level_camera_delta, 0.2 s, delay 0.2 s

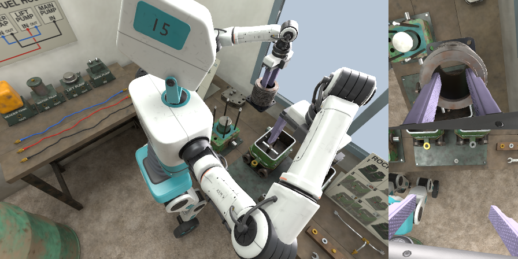R 273 501 265, 0 100 0, 49 0 -87, 128. L 349 642 723, -1 100 -1, 81 1 58, 44. Base. Camera 1036, 0 81 58, 100 -1 0

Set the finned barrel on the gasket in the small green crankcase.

R497499499500500500500 L417444486501496499517 B500500500
